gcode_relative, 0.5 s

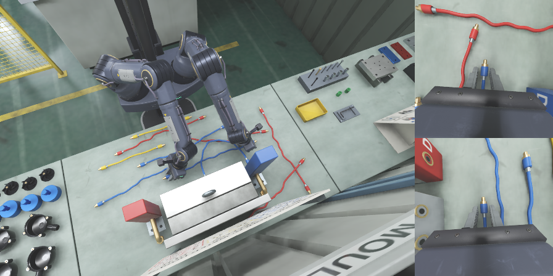R 551 -126 19, 6 -50 -86, -100 -1 -7, 26. L 551 318 18, -1 50 -87, 100 0 0, 26. Base. Camera 821 -54 1019, -35 16 -92, 39 92 1

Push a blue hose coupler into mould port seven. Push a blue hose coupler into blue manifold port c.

T1 G91 G1 X-0.1 Y-0.4 Z-3.1 A0.0 B0.0 C0.0 S0.4
T2 G91 G1 X0.4 Y-0.6 Z-2.5 A0.0 B0.0 C0.0 S0.3
